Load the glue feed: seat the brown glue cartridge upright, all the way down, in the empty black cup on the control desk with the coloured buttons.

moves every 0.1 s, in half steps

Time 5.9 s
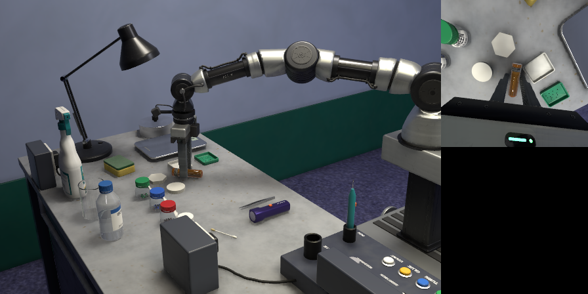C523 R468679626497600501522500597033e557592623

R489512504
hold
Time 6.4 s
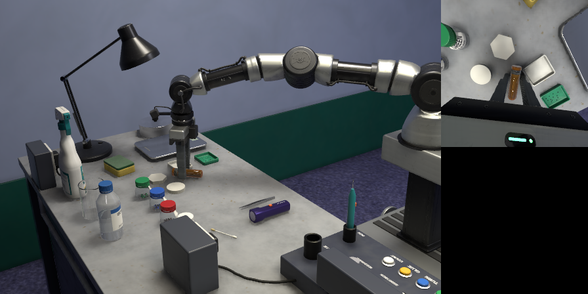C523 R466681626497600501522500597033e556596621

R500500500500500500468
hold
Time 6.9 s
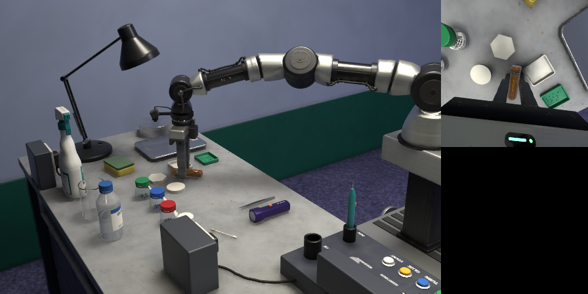C523 R466681626497600501522500597025e556596621

R500488500
R502474501
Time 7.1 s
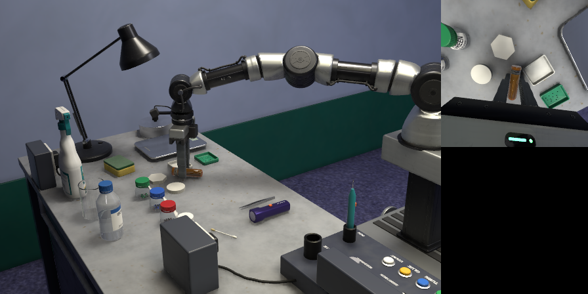C523 R466680626497600501522500597025e556595621

R504458500
R508440497
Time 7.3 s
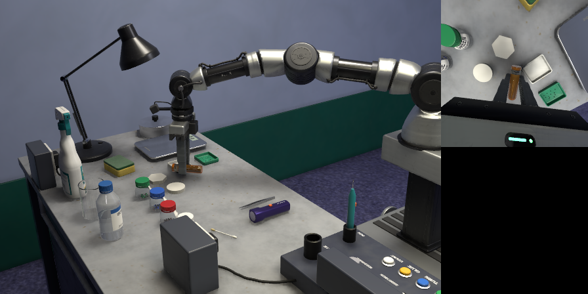C523 R467677626496600501523500597025e556593622

R514426493
R521416487
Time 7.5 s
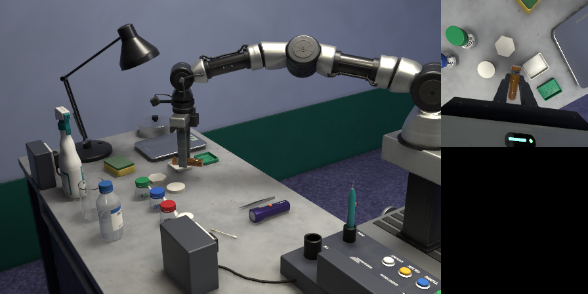C523 R468669626496600501522500597025e557588623

R529414484
R529424482
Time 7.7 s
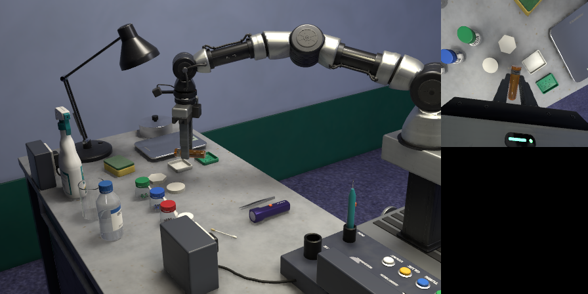C523 R470662624496600501522500597025e560581625

R529440482
R523460486
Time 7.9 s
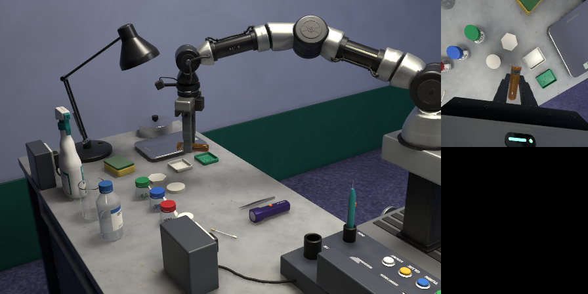C523 R472658623496600501522500597025e562575626

R515476491
hold
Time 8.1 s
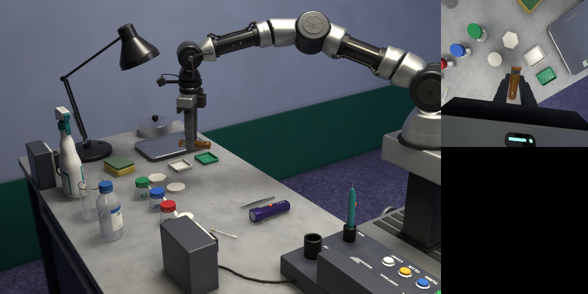C523 R474655622496600501522500597025e564572627

R503496499
hold
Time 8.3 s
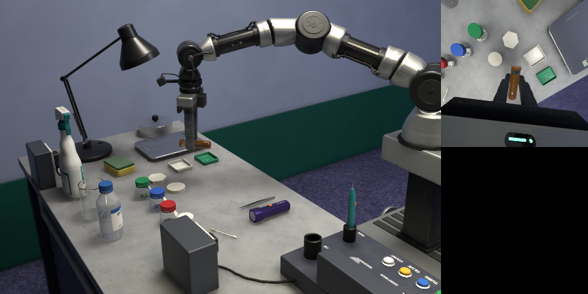C523 R474654622497600501522500597025e564572627

hold
hold
R506496487502494505500
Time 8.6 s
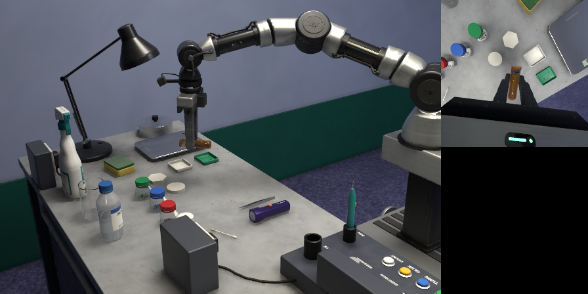C523 R474654622497600501522500597025e564572627

R511490474502488512500
R518484458503480519500
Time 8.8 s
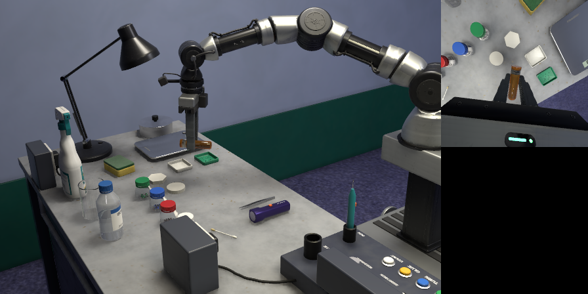C523 R475654620494600501519500598025e566569628

R522482449503474523500
R523482436501470527500
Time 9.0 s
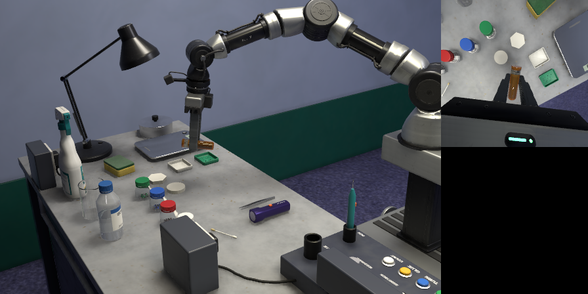C523 R477652616487599502512500599025e570562630

R525484432501468529500
R526486431499466528500
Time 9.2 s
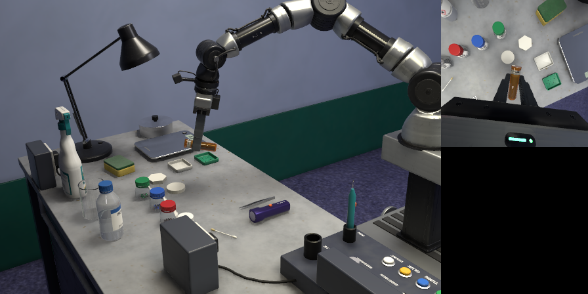C523 R479651610478598501503500600025e575555631

R526486431498466530500
R524486430496466529500
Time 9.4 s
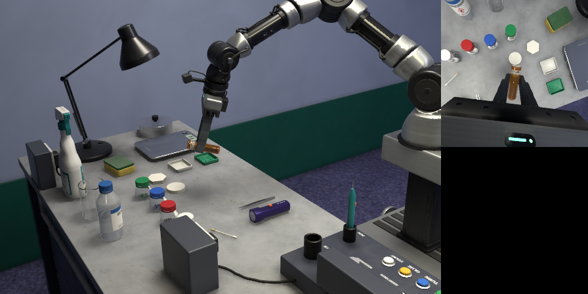C523 R481650604470595498492500600025e580550632

R525486428494466530500
R524486430494464530500
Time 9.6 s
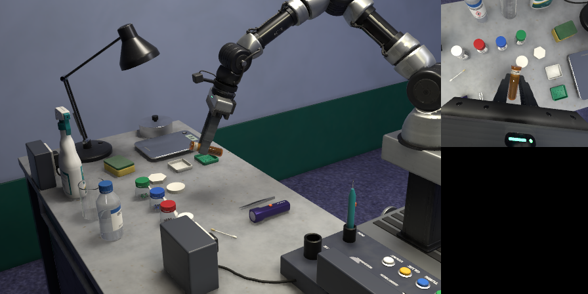C523 R483648598462592493482500598025e584546633

R525486428492464529500
R524488430490466528500
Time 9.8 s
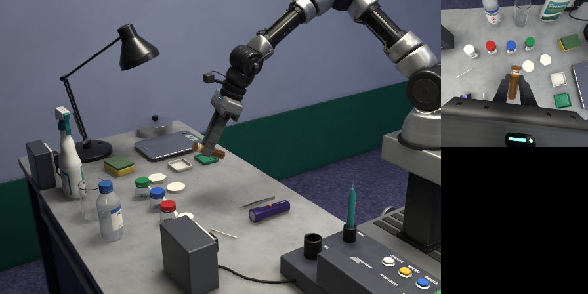C523 R485647592454588487472500596025e588543634

R523488427488466528500
R525488428488466528500
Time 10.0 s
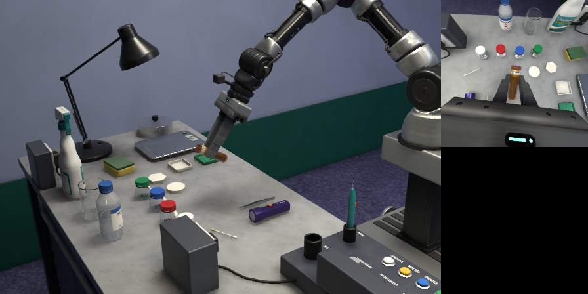C523 R487646585449583479462500593025e591541634

R526488426486466527500
R526488424484464526500
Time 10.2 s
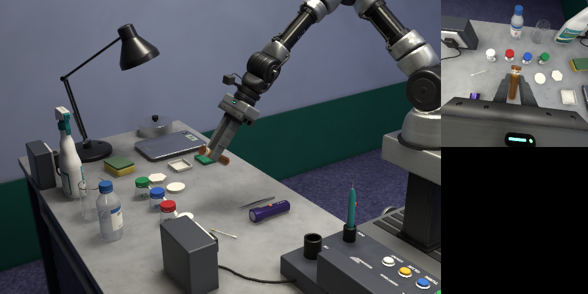C523 R489645581446579473455500589025e593540635

R528488425483464525500
R530490426481466524500
